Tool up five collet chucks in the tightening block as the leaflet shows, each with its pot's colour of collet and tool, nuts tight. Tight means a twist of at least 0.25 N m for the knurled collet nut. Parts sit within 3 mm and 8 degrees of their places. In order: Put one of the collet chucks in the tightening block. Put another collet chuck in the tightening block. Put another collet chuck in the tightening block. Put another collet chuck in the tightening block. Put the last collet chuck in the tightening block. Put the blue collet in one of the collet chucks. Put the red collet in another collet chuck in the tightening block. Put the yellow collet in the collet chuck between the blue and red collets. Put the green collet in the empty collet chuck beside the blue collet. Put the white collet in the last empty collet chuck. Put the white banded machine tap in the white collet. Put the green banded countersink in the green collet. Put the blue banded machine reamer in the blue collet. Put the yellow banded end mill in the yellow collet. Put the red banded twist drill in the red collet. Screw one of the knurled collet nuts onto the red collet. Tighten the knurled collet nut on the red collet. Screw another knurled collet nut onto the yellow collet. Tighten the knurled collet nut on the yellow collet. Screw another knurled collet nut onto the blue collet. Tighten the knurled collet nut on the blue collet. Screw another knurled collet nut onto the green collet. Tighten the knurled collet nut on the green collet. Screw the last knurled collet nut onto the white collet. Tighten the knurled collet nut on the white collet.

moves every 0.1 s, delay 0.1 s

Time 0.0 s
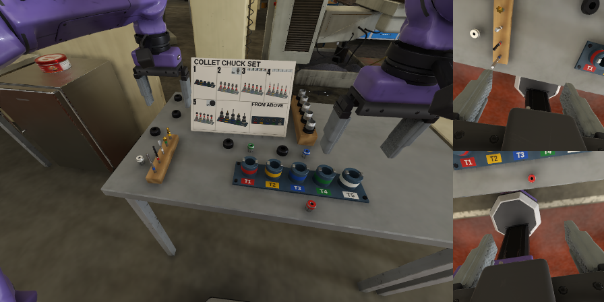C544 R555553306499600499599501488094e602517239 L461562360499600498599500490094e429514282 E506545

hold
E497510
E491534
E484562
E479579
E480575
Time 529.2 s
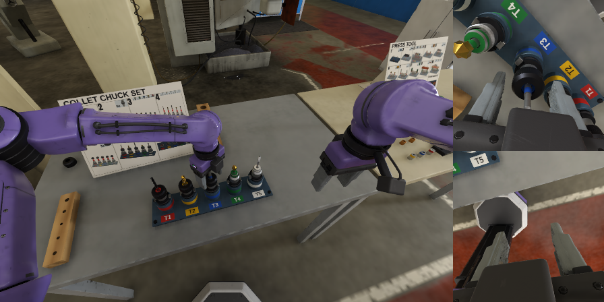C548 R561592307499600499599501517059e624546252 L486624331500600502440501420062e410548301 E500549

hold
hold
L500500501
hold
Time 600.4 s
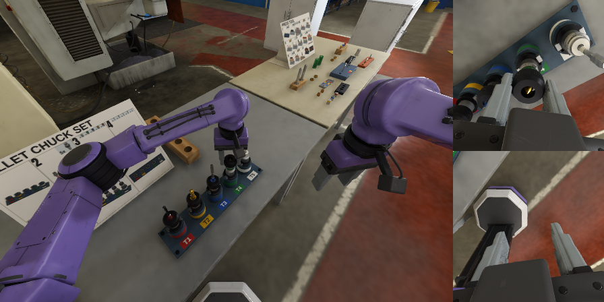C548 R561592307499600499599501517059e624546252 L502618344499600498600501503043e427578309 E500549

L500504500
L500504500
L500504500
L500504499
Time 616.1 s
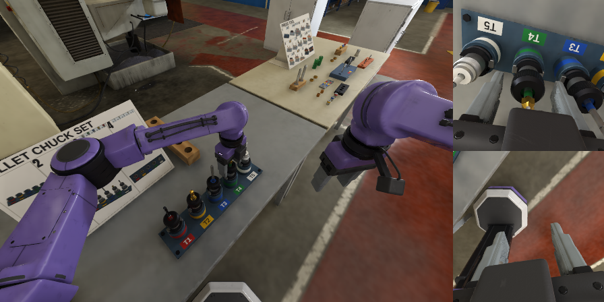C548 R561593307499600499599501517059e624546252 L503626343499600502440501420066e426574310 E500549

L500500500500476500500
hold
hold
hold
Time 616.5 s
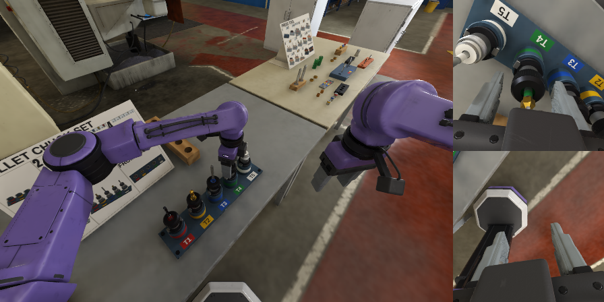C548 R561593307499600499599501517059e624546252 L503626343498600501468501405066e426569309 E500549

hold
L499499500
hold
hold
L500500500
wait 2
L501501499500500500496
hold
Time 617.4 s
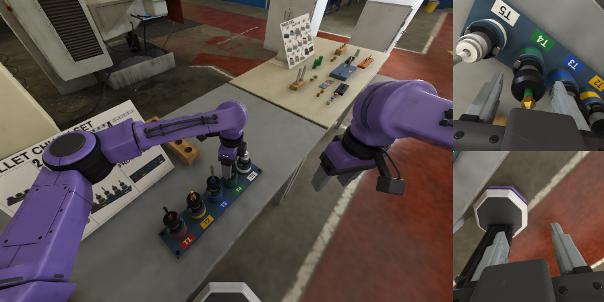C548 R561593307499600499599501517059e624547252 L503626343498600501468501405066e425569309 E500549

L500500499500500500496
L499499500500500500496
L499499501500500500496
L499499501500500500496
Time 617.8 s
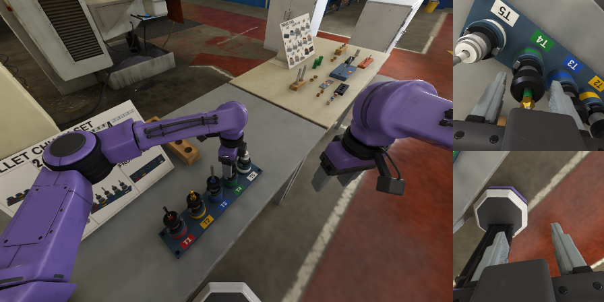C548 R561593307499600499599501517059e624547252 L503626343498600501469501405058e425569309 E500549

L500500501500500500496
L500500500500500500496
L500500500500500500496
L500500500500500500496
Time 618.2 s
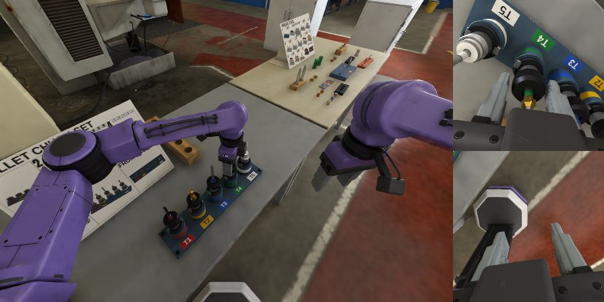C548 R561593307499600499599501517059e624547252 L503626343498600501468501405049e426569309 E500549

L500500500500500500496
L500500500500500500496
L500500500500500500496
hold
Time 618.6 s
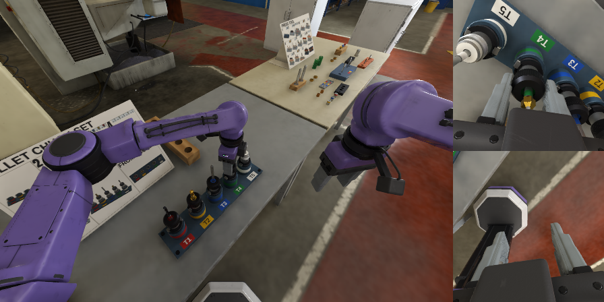C548 R561593307499600499599501517059e624547252 L503626343498600501468501405043e426569309 E500549

hold
L500500500500500500496
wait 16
L500500500500509500500
L500500500500525500500
L500500500500540500500
L500500500500550500500
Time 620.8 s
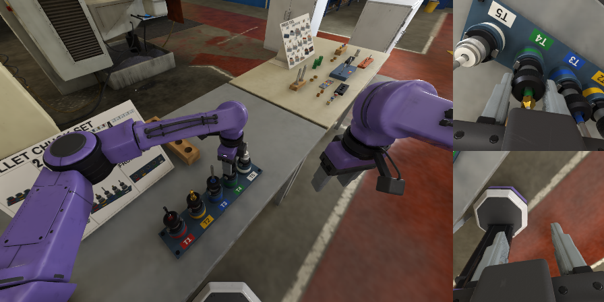C548 R561593307499600499599501517059e624547252 L503626343498600501456501410043e426570309 E500549

L500500500500554500500
L500500499500555500500
L500500499500556500500
L500500499500556500500
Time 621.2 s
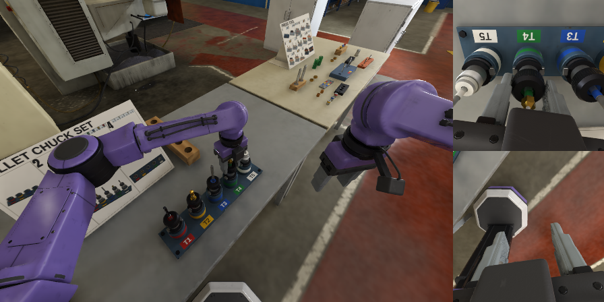C548 R561593307499600499599501517059e624547252 L503626343499600502415501448043e426572309 E500549

L500500499500556500500
L500500499500556500500
L500500500500556500500
L500500500500556500500
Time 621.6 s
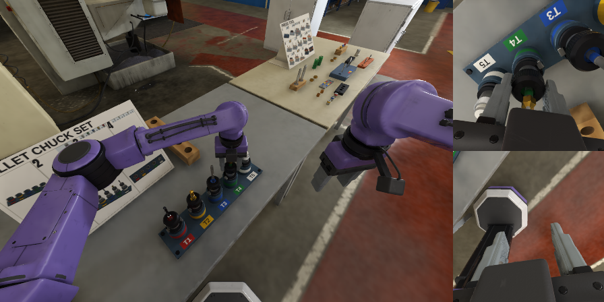C548 R561593307499600499599501517059e624547252 L502626343501600502400501505043e425576309 E500549

L500500500500556500500
L500500500500556500500
L500500500500556500500
L500500500500556500500
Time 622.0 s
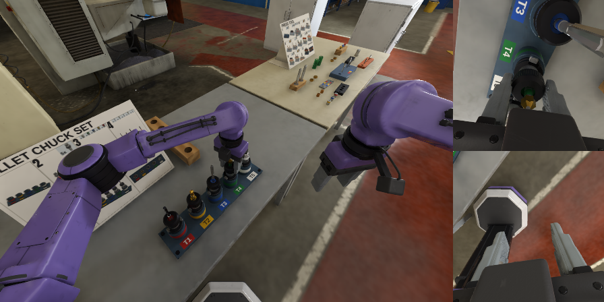C548 R561593307499600499599501517059e624547252 L502626343502600501420501560043e426579309 E500549

L499500500500555500500
L499500500500555500500
L499500500500552501500
L499500500500547501500
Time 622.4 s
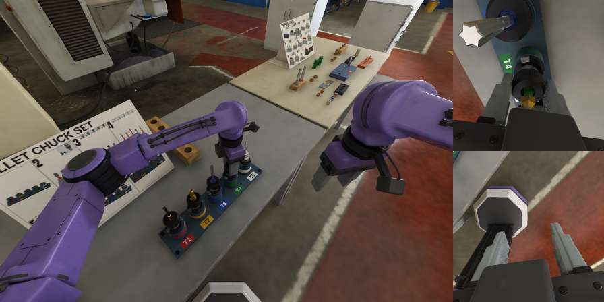C548 R561593307499600499599501517059e624547252 L502626343502600500468501595043e426582309 E500549

L499500500500541500500
L500499499500537500500
L500499499500535500500
L500499500500528500500
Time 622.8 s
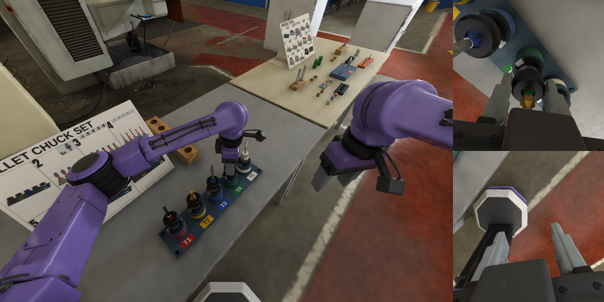C548 R561593307499600499599501517059e624547252 L502626344501600499512501599043e427584309 E500549

L499499500
hold
hold
hold
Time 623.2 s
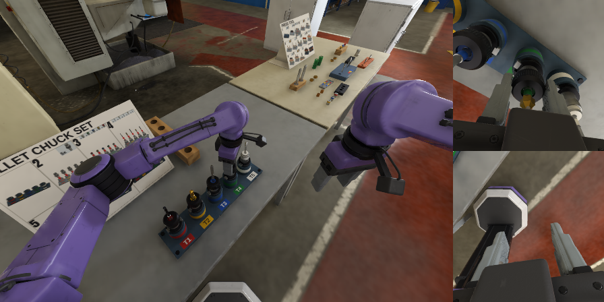C548 R561593307499600499599501517059e624546252 L502626344501600499531501595043e427586308 E500549

hold
L499500500500500500523
hold
hold
hold
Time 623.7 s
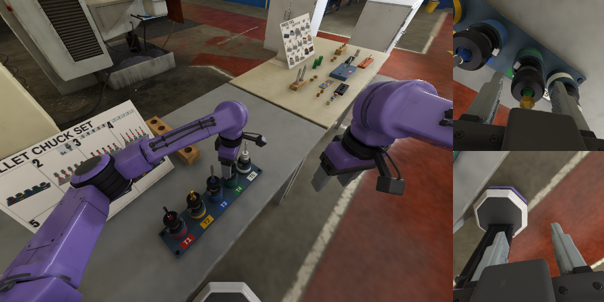C548 R561593307499600499599501517059e624547252 L502626344501600499531501595066e427587308 E500549

hold
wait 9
L500500500500496500500
L501500500500485500500
L501500500500472500500
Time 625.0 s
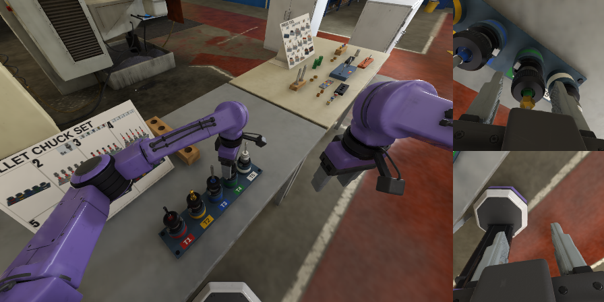C548 R561593307499600499599501517059e624547252 L502626344501600499531501595066e427587308 E500549

L500500500500463500500
L500499500500458500500
L499499500500457500500
L499499500500457500500
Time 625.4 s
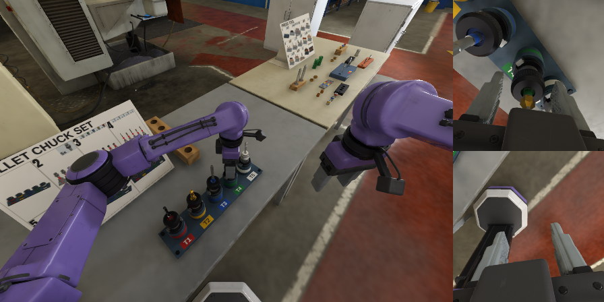C548 R561593307499600499599501517059e624547252 L502626343502600499498501600066e427583309 E500549

L499500500500457500500
L500500500500457500500
L500500499500457500500
L500499500500457500500
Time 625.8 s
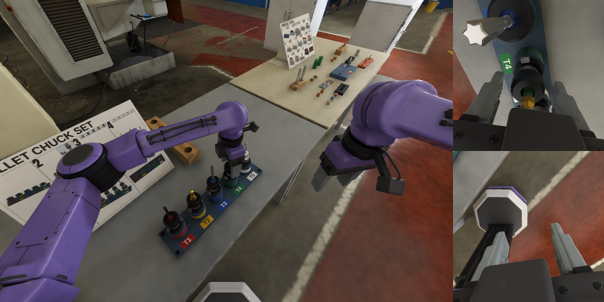C548 R561593307499600499599501517059e624547252 L502626343502600500454501589066e426577309 E500549

L500500500500457500500
L500499500501457500500
L500500500501457500500
L499500500501457500500
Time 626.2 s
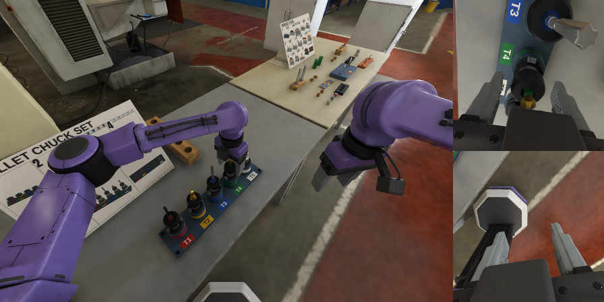C548 R561593307499600499599501517059e624546252 L502626343501600501419500558066e426572310 E500549

L499500500500457499500
L500499500500457499500
L500499499500457499500
L500500500500457500500
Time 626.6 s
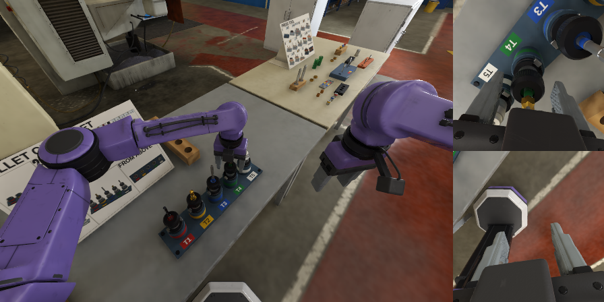C548 R561593307499600499599501517059e624547252 L502626343501600502401501516066e425566309 E500549

L500500500500457500500
L500500500500457500500
L500499500500457500500
L500499500500457500500
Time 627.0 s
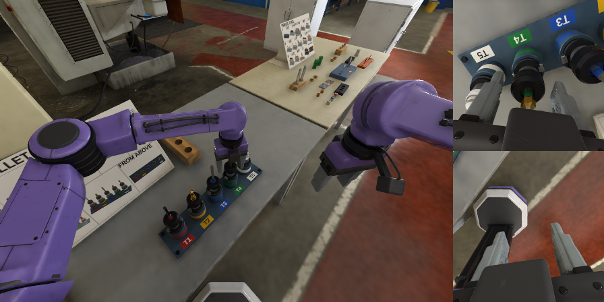C548 R561593307499600499599501517059e624546252 L502626343500600502403501476066e426561309 E500549

L500499501500456500500
L500500501500456500500
L500500500500457500500
L499500500500457500500
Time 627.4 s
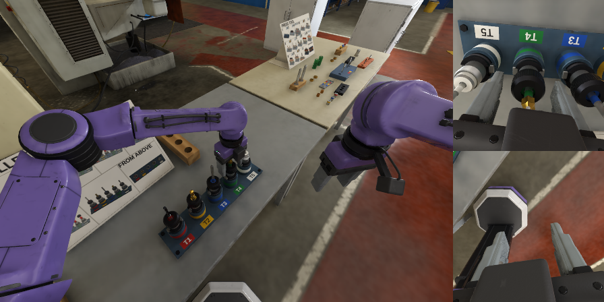C548 R561593307499600499599501517059e624546252 L503626343499600502429501430066e428555307 E500549

L499499500500461500500
L499500500500472500500
hold
L500500500
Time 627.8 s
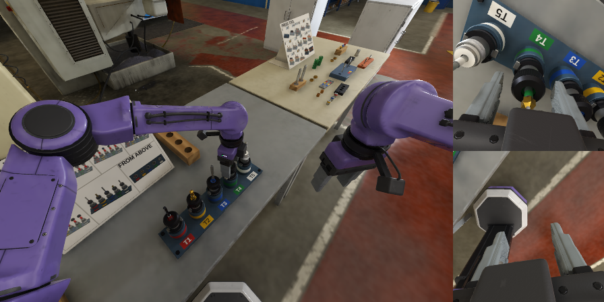C548 R561593307499600499599501517059e624546252 L503626343498600502464501407066e430550306 E500549

hold
hold
hold
L500500499
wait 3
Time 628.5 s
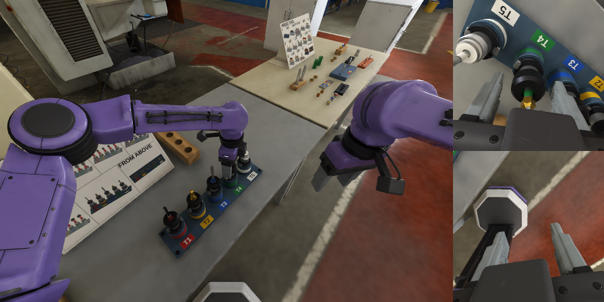C548 R561593307499600499599501517059e624547252 L503626343498600502469501405066e431549306 E500549

L500500499500500500496
hold
L500500499500500500496
L500499500
L500499501500500500496
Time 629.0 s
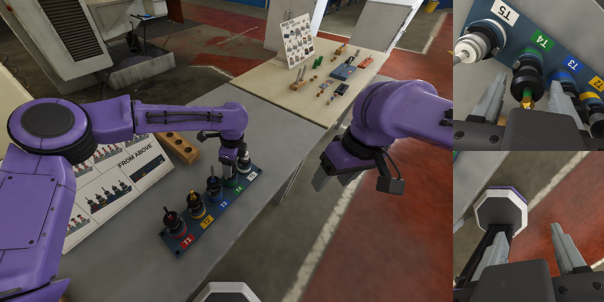C548 R561593307499600499599501517059e624547252 L503626343498600502469501405058e431549306 E500549

hold
L500500500500500500496
hold
L500500500500500500496
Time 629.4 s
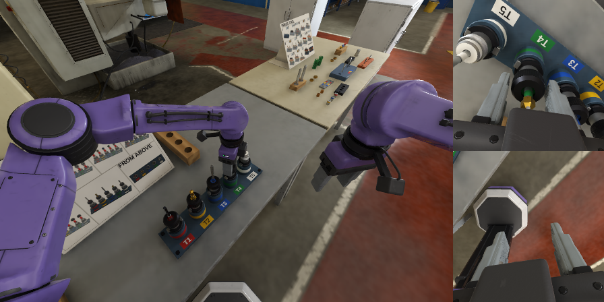C548 R561593307499600499599501517059e624547252 L503626343498600502469501405050e431549306 E500549

hold
L500500500500500500496
hold
L500500500500500500496
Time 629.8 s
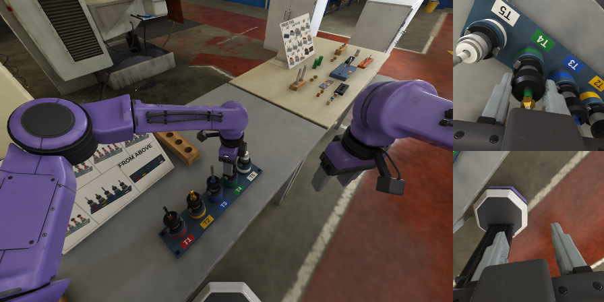C548 R561593307499600499599501517059e624547252 L503626343498600502469501405043e431549306 E500549

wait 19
L500500500500505500500
L500500500500520500500
L500500500500536500500
L499500500500548500500
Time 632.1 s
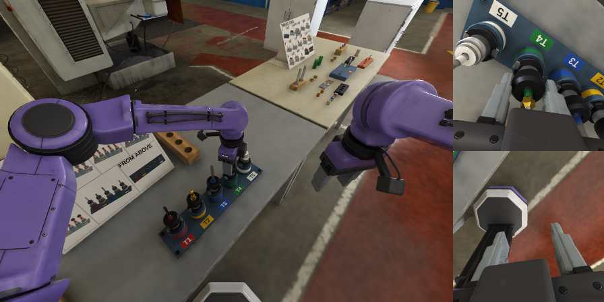C548 R561593307499600499599501517059e624547252 L503626343498600502460501409043e431549306 E500549

L499500500500553500500
L499500500500555500500
L499500500500556500500
L499500500499556500500
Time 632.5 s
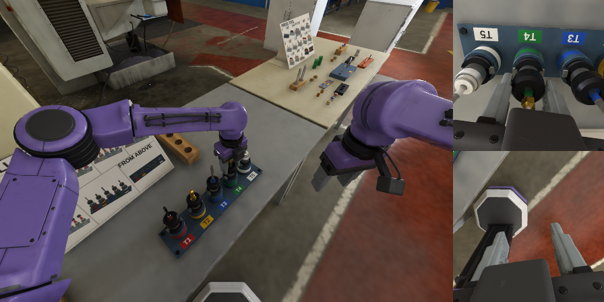C548 R561593307499600499599501517059e624546252 L503626343499600502422501438043e428553307 E500549

L499500500499556500500
L500500500500556500500
L500500500500556500500
L500500500500556500500
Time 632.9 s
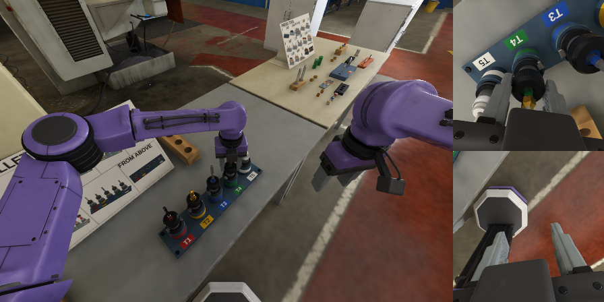C548 R561593307499600499599501517059e624547252 L502626343501600502400501501043e427558308 E500549

L500500500500555500500
L500500500500555500500
L499500500500555500500
L499500500500556500500
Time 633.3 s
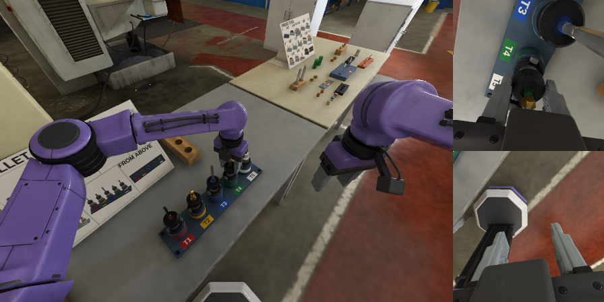C548 R561593307499600499599501517059e624547252 L502626343502600501417501556043e426562309 E500549

L499500500500556500500
L499500500500556500500
L500500500500553500500
L500500500500544500500
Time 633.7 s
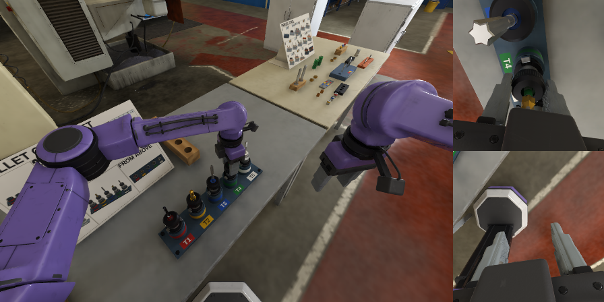C548 R561593307499600499599501517059e624547252 L502626343502600500457501590043e425566309 E500549

L500500499500535500500
L500500499500528500500
L500500499500524500500
L500500499500523500500
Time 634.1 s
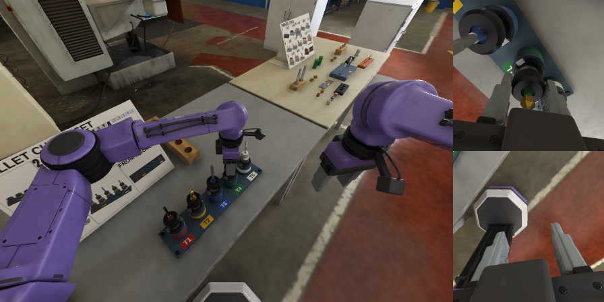C548 R561593307499600499599501517059e624547252 L502626343502600500498501600043e425568309 E500549

L500500499500522500500
L500500499500522500500
L500500500500517500500
hold
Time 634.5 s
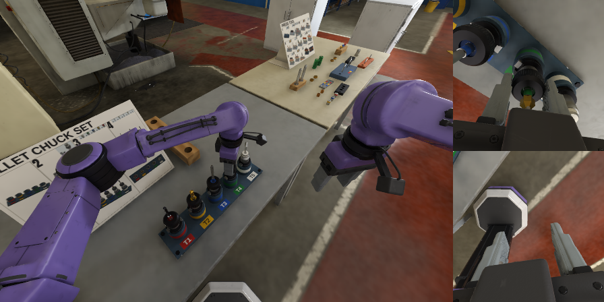C548 R561593307499600499599501517059e624546252 L502626343501600499526500597043e426578309 E500549

hold
hold
hold
hold
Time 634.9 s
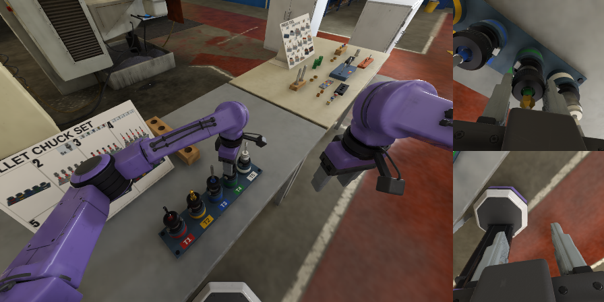C548 R561593307499600499599501517059e624547252 L502626344501600499531501595043e428586309 E500549

L500500500500500500523
hold
hold
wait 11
L500500500500495500500
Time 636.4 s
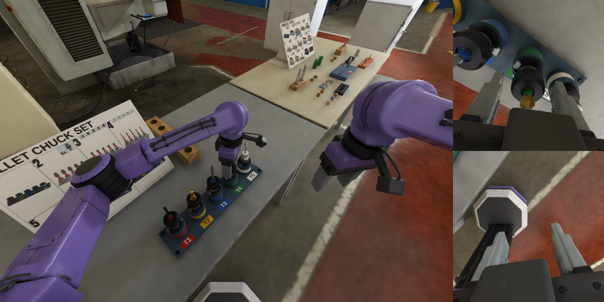C548 R561593307499600499599501517059e624547252 L502626344501600499531501595066e428586309 E500549

L500500500500483500500
L500500500500471500500
L500499500500462500500
L500499500500458500500
